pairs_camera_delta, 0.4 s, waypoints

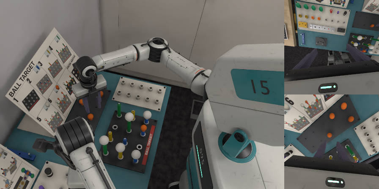R -215 56 1174, -5 61 79, 86 -38 34, 42. L -147 237 730, -6 60 80, -4 -80 60, 128. Camera 1949, 6 -60 -80

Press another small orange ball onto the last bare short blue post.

R: position x=-24 y=+24 z=+45 rotation rx=+0.4 ry=-0.6 rz=+0.4 | L: position x=+0 y=+0 z=+0 rotation rx=+0.0 ry=+0.1 rz=+0.0
